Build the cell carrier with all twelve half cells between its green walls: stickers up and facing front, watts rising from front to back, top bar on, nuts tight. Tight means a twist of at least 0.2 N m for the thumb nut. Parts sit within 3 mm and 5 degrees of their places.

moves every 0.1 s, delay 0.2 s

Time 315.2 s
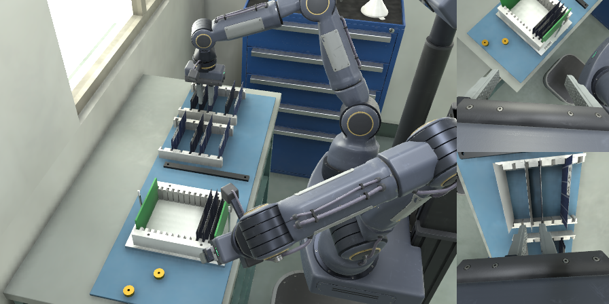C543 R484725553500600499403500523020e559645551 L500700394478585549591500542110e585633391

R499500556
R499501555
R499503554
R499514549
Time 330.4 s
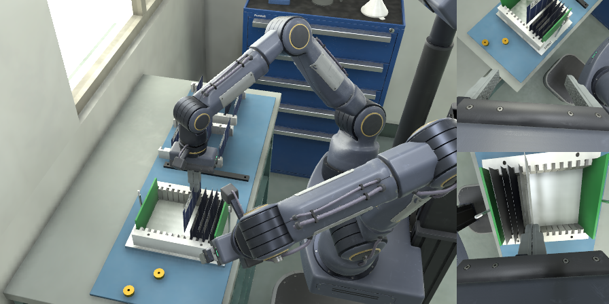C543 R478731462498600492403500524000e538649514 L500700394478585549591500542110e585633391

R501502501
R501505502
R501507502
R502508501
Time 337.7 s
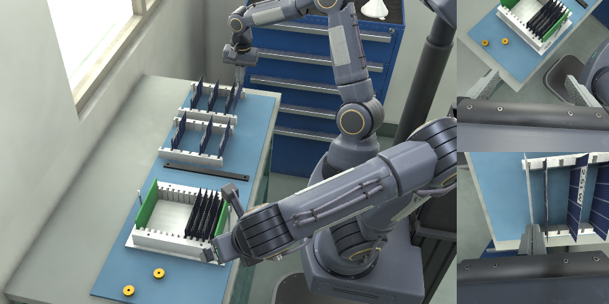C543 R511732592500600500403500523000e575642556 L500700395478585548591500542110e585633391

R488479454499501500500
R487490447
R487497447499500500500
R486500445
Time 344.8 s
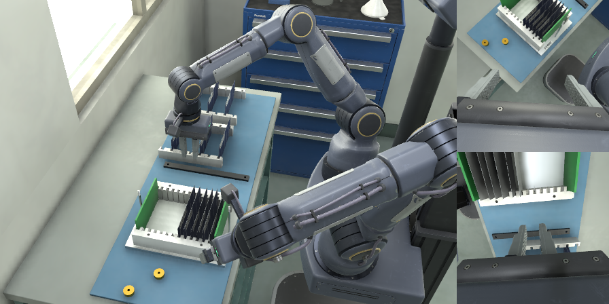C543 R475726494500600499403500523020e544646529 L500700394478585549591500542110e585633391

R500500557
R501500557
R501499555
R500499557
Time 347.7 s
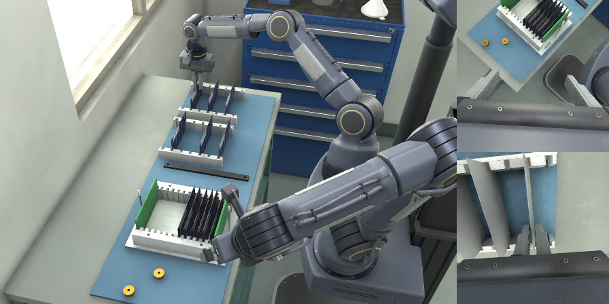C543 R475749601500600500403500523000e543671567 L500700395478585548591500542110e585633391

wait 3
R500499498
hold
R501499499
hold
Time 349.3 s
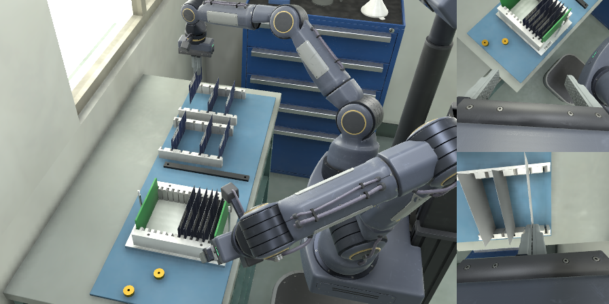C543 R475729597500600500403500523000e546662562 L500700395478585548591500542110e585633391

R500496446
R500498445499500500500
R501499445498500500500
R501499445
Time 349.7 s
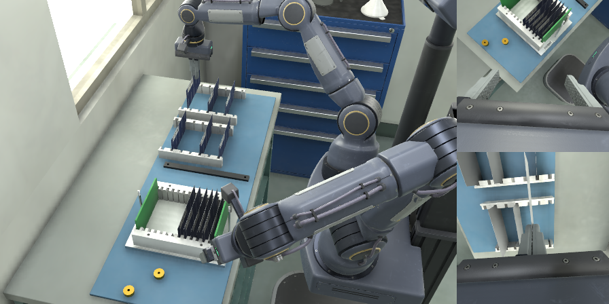C543 R474724575500600499403500523000e550653554 L500700395478585548591500542110e585633391

R500499445
R500500446499500500500
R500500444498500501500
R500499445
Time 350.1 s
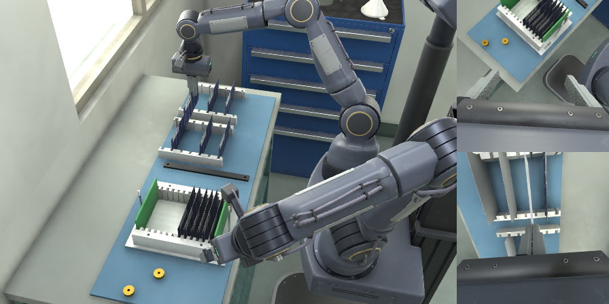C543 R474724551500600498403500523000e550649548 L500700394478585548591500542110e585633391

R500498446
R500499446499500500500
R501500445
R501500446498500500500
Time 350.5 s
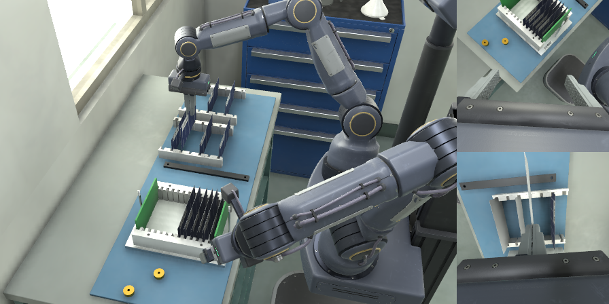C543 R473724527499600496403500524000e548647540 L500700394478585548591500542110e585633391

R500499445
R500499445
R500499447499500501500
R500500445
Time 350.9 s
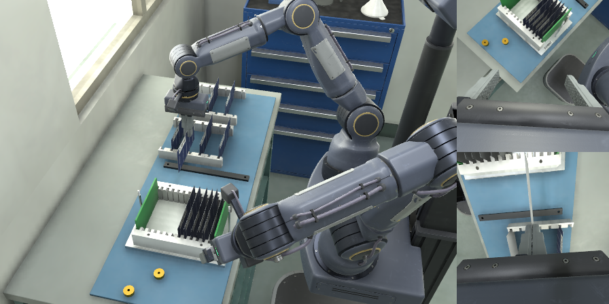C543 R472724503499600495403500524000e544647531 L500700394478585548591500542110e585633391

R500502446498500500500
R500504448
R500506452
R501509459499500501500
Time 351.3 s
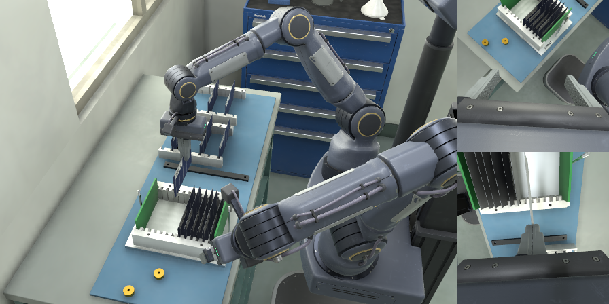C543 R471725479499600493403501524000e538649520 L500700394478585548591500542110e585633391

R501513475
R501513491
R501507500
hold
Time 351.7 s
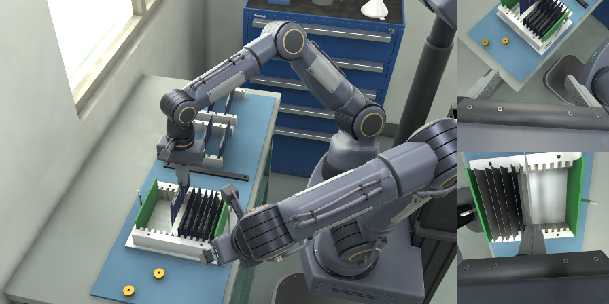C543 R471730464498600492403500524000e534652513 L500700394478585549591500542110e585633391

hold
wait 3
R502500502
hold
R501499502
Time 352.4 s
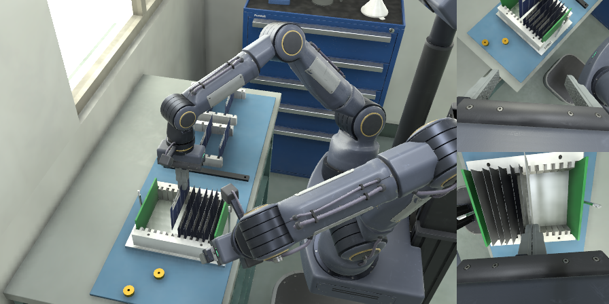C543 R471731464498600492403500524000e534652513 L500700394478585549591500542110e585633391

hold
hold
R501503500
R501506500
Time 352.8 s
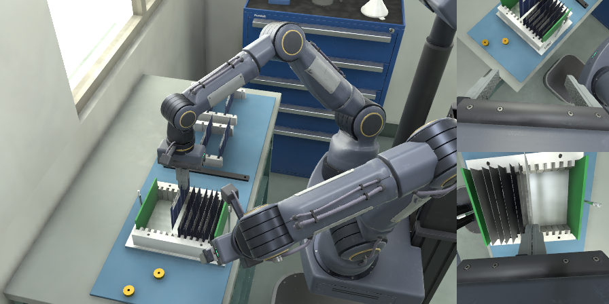C543 R471731465498600492403500524000e534652513 L500700394478585549591500542110e585633391

R501508500
R501508501
R502507502
R502507503
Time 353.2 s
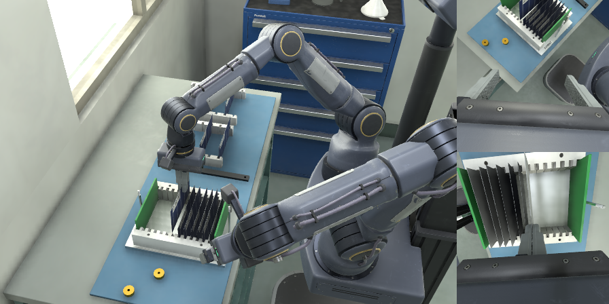C543 R471734464498600492403500524000e533653513 L500700394478585549591500542110e585633391

R501508502501500500500
R501511500502500500500
R501514499505500499500
R501516498506500499500
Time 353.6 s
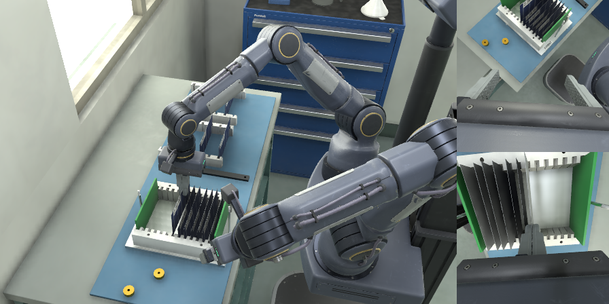C543 R471739465498600493403500524000e532654512 L500700394478585549591500542110e585633391

R501517499504500499500
R501514500
R501507501
hold
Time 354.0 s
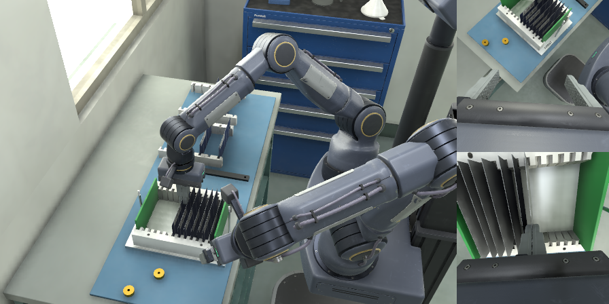C543 R471746464500600499403500524000e529658508 L500700394478585549591500542110e585633391

hold
R501499500500500500510
R501499500500500500508
hold
hold
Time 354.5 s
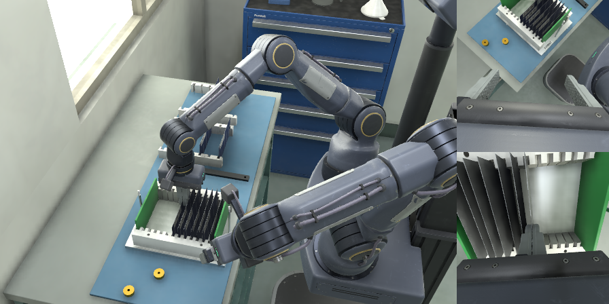C543 R471746464500600499403500524006e529658508 L500700394478585549591500542110e585633391

hold
hold
hold
hold
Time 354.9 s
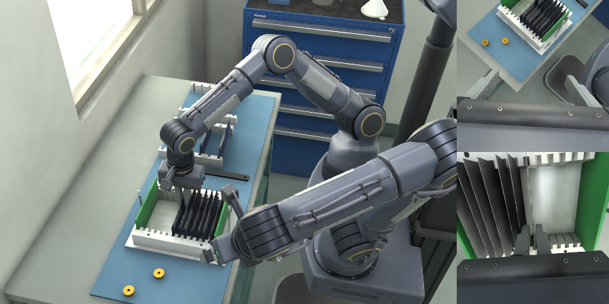C543 R471746464500600499403500524006e529658508 L500700394478585549591500542110e585633391

hold
R501491501
R501480501
R502466501
R503458505500500500514
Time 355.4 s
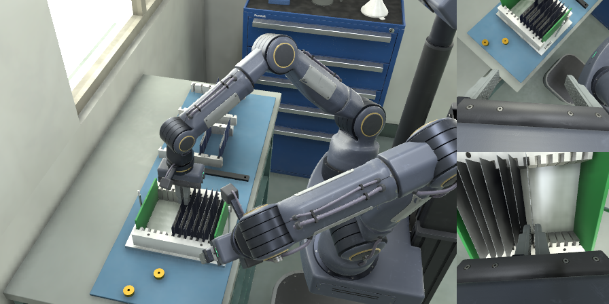C543 R471742464500600499403500524006e530657508 L500700394478585549591500542110e585633391

R507465518
R512479532
R516491544
R518497551
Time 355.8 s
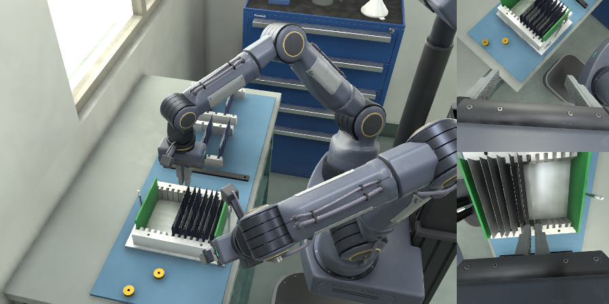C543 R473729471500600499403500524006e536650514 L500700394478585549591500542110e585633391

R519499554
R520499554
R520499553501500500500
R520500553
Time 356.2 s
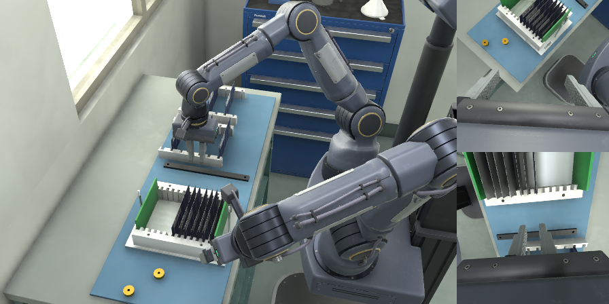C543 R481728493500600499403500524020e547643528 L500700394478585549591500542110e585633391

R520500554
R519499554
R519499553
R519502552
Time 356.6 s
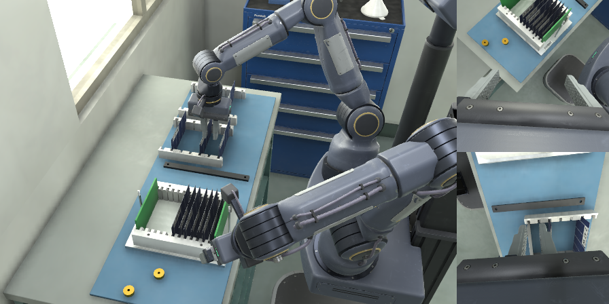C543 R490728516500600500403500524020e559640539 L500700394478585549591500542110e585633391

R519510550
R517521545
R511534530
R506543516
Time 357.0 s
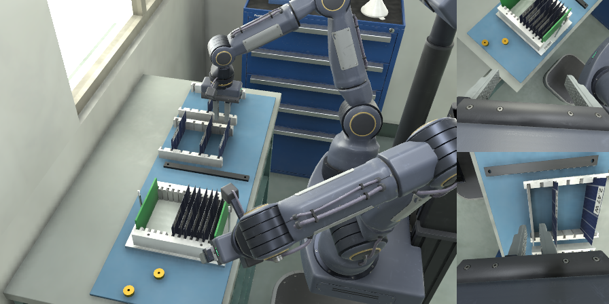C543 R498733537500600499403500524020e567639545 L500700394478585549591500542110e585633391

R503538506
R502525501
R502512499
hold
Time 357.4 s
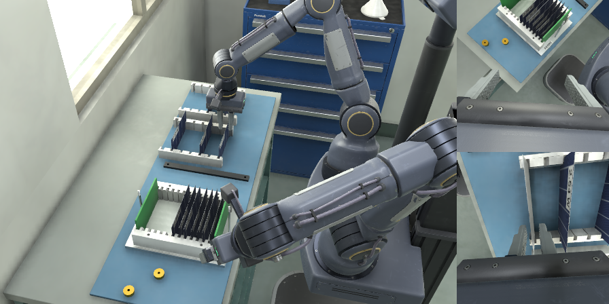C543 R499748542500600500403500524020e562642548 L500700394478585548591500542110e585633391

hold
R500499500500500500480
hold
R501499500
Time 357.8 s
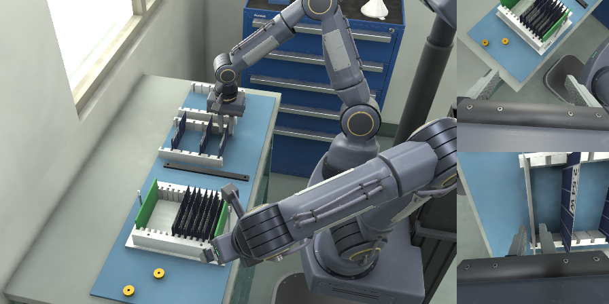C543 R499749541500600500403500524020e561643548 L500700394478585548591500542110e585633391

hold
hold
hold
hold
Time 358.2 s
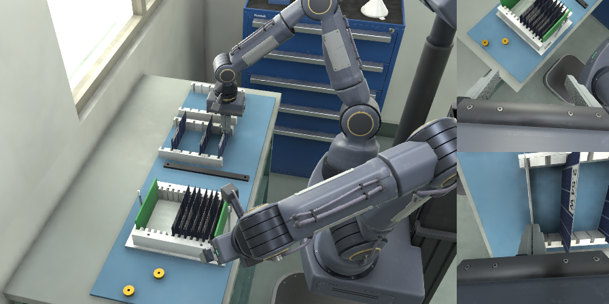C543 R499749541500600500403500524000e561643548 L500700394478585548591500542110e585633391

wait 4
R501500499
hold
hold
hold
R501492500
R501482500
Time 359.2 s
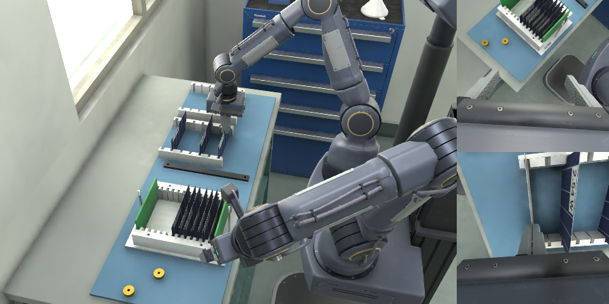C543 R499749541500600500403500524000e561643548 L500700394478585548591500542110e585633391

R501467499
R500457496
R495453487
R491458476
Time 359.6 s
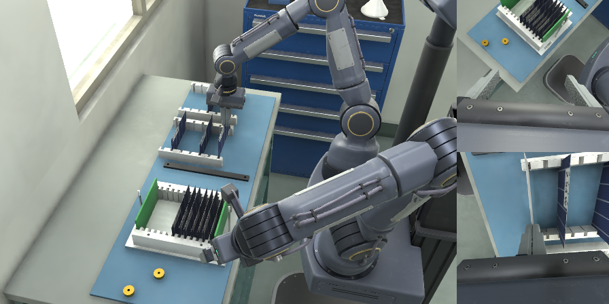C543 R499736541500600500403500524000e567639546 L500700394478585548591500542110e585633391

R487467465499500500500
R484476457
R482485453498500500500
R481491451498500501500
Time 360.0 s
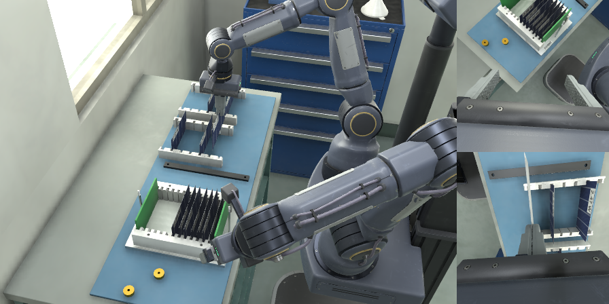C543 R493722527500600499403500524000e566638542 L500700394478585548591500542110e585633391

R481496452498500501500
R481498451
R481499450498500500500
R481499451498500501500
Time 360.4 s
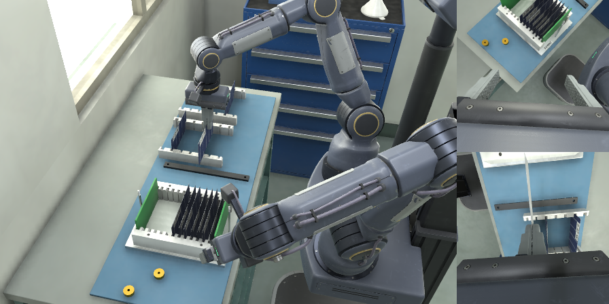C543 R484719505499600497403500524000e555641535 L500700394478585548591500542110e585633391

R481499451
R481500450498500501500
R481502452
R482505454498500501500
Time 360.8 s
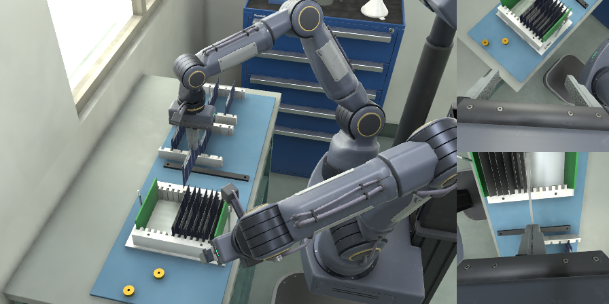C543 R475719484499600494403500524000e543646524 L500700394478585548591500542110e585633391

R485515460
R489525470
R494525485499500501500
R499519496
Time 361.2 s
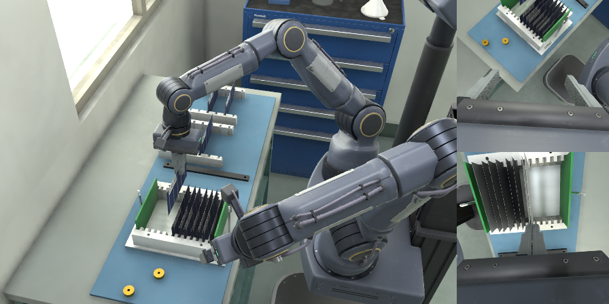C543 R468726466499600493403500524000e533653513 L500700394478585548591500542110e585633391

R501510501
hold
hold
hold
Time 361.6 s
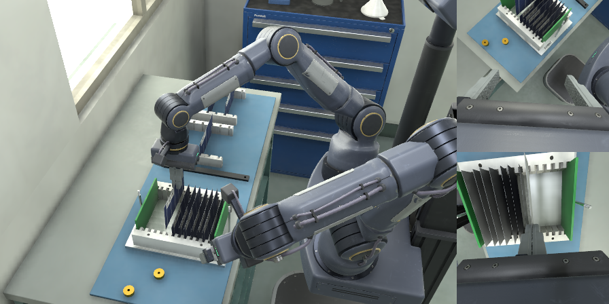C543 R467731465498600492403500524000e532655512 L500700394478585549591500542110e585633391

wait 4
R502502501
R502505501
R501507501
R501508501
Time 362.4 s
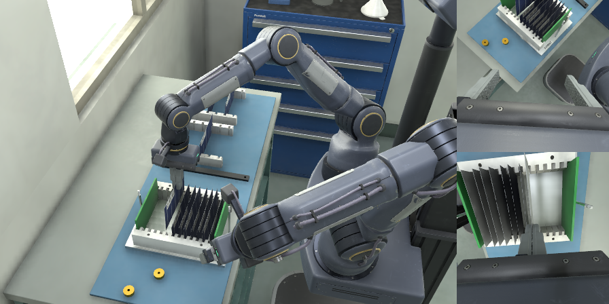C543 R467732465498600492403500524000e532655512 L500700394478585549591500542110e585633391

R501507503
R502507503
R502508501501499500500
R501510500503500499500
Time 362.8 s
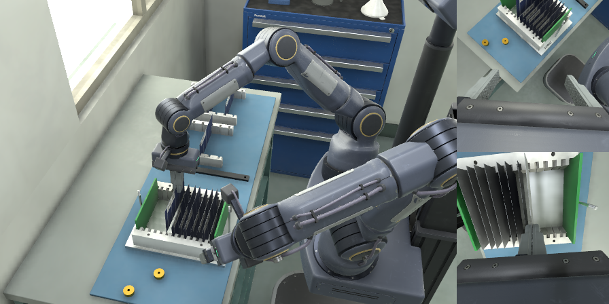C543 R467736466498600492403500524000e531656513 L500700394478585549591500542110e585633391

R500514499505500498500
R500517498506500499500
R501517499
R501513500502500500500
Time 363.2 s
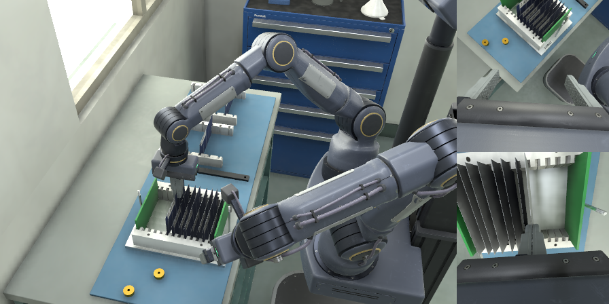C543 R467742465500600498403500523000e528659508 L500700394478585549591500542110e585633391

R501507501
hold
hold
hold
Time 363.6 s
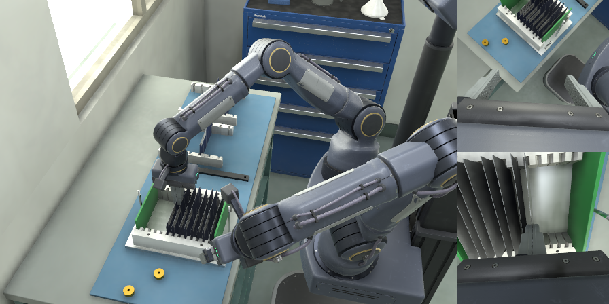C543 R467746465500600500403500524000e527660507 L500700394478585549591500542110e585633391

R501499500500500500510
R501499500500500500508
hold
hold
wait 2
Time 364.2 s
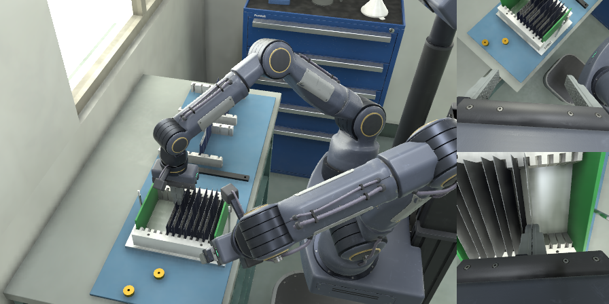C543 R467746464500600500403500523005e527660507 L500700394478585549591500542110e585633391

hold
hold
R501492501
R501482502
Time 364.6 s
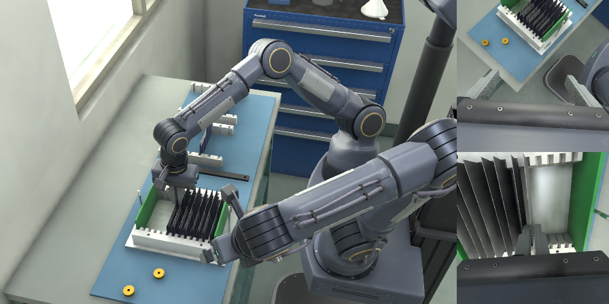C543 R467746464500600500403500523006e527660507 L500700394478585549591500542110e585633391

R501469503
R502463507500500500514
R500470519
R499483534
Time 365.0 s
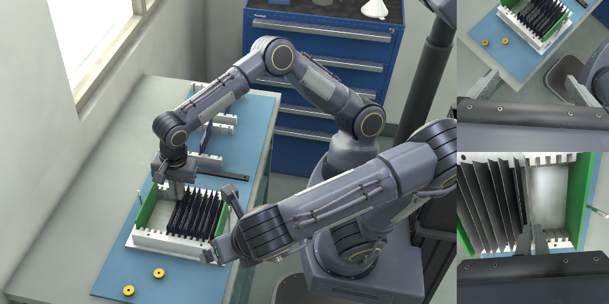C543 R467737465500600500403500523006e530657508 L500700394478585549591500542110e585633391

R498493546
R498497553
R498499554
R498499554
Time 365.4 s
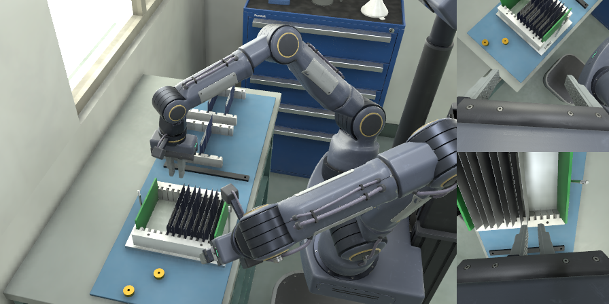C543 R466730481500600500403500523020e534653519 L500700394478585549591500542110e585633391

R498499553
R498500552
R498500553
R498499555
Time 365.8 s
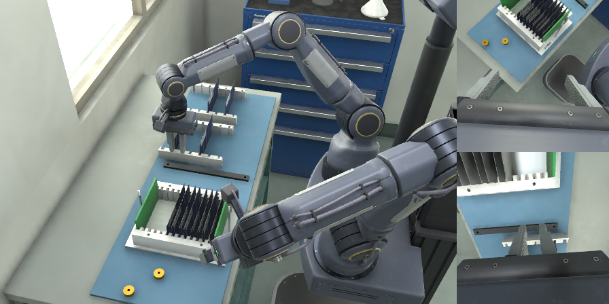C543 R465730504500600500403500523020e537652530 L500700394478585549591500542110e585633391

R498499554
R498499553
R497499554
R497501552
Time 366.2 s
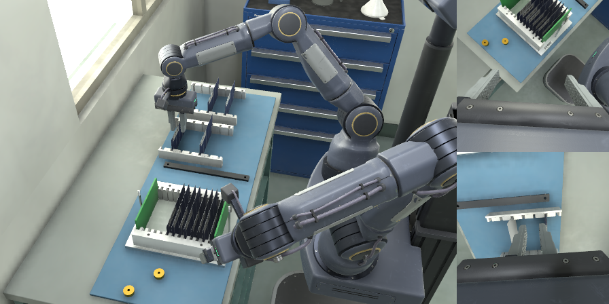C543 R464730527500600500403500523020e540653540 L500700394478585549591500542110e585633391

R499508544
R499517531
R500531517
R501541507
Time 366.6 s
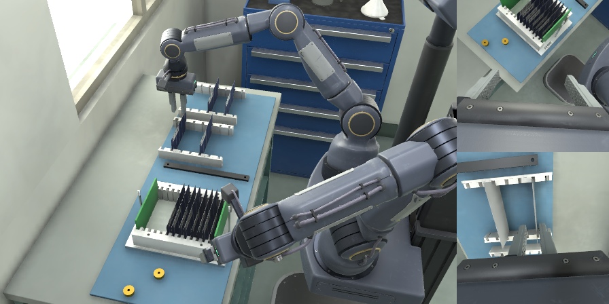C543 R463733547500600500403500523020e539657547 L500700395478585548591500542110e585633391

R501534501
R501522500
R501509499
hold
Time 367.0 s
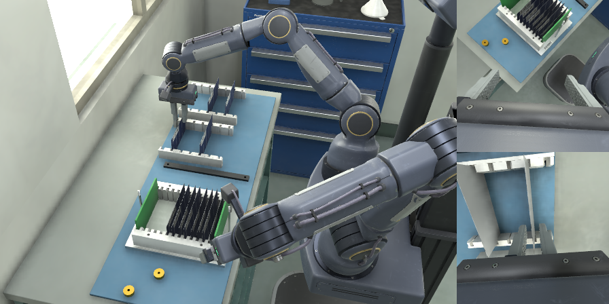C543 R463748551500600500403500523020e536662549 L500700394478585548591500542110e585633391

hold
R501499500500500500480
hold
hold
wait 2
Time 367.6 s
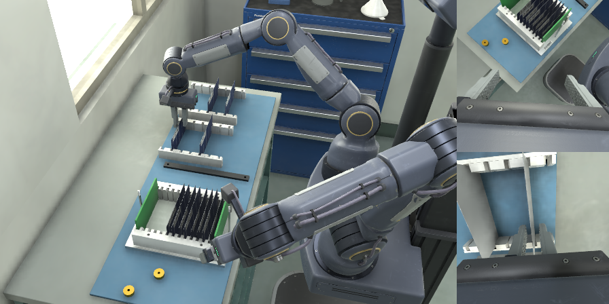C543 R463749550500600500403500524020e536662549 L500700394478585548591500542110e585633391

hold
hold
hold
hold
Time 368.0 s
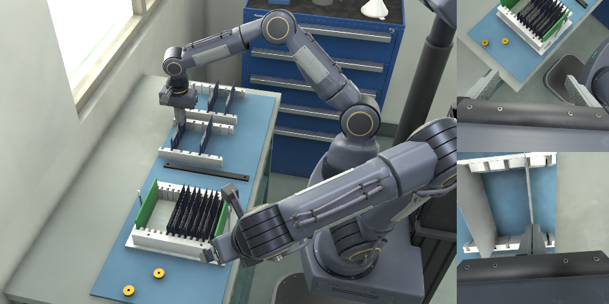C543 R463749550500600500403500524000e536662549 L500700394478585548591500542110e585633391

hold
R501500499
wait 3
R501491500
R501481500
R501465500
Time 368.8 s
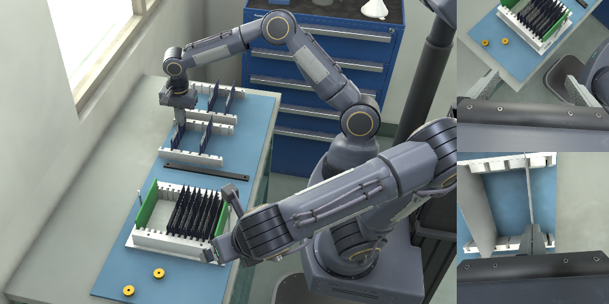C543 R463749550500600500403500524000e536661548 L500700394478585548591500542110e585633391

R501455497
R501461486
R501474472499500500500
R502488458
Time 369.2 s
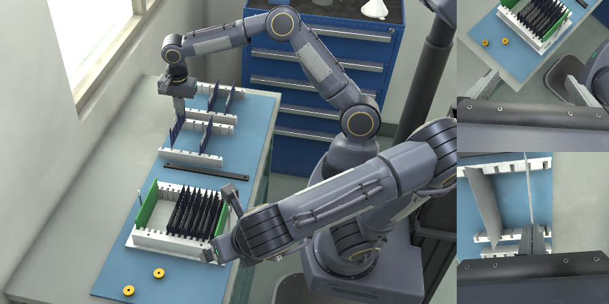C543 R463734549500600500403500524000e539656546 L500700394478585548591500542110e585633391

R502495448498500501500
R502500444
R502500443498500500500
R502500443498500500500
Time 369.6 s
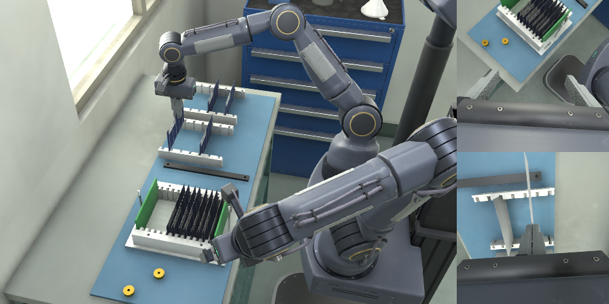C543 R463729530499600498403500524000e539653539 L500700394478585548591500542110e585633391

R502499445
R503499444498500501500
R502499444
R502499445498500500500
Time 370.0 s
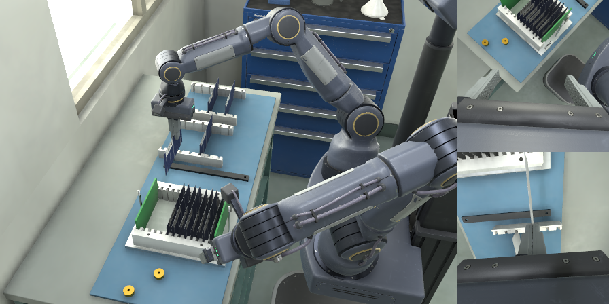C543 R463729505499600496403500524000e536653529 L500700394478585548591500542110e585633391

R502499444498500500500
R503500445498500501500
R503501449498500501500
R502503463
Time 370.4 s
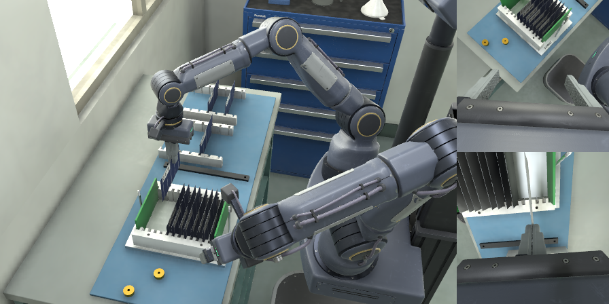C543 R463729481499600494403500524000e532655517 L500700394478585548591500542110e585633391

R501505479
R501504491
hold
hold
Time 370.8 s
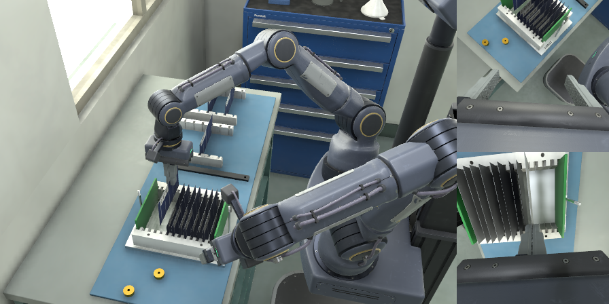C543 R463731466498600493403500524000e530657511 L500700394478585549591500542110e585633391

hold
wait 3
R501499502
hold
hold
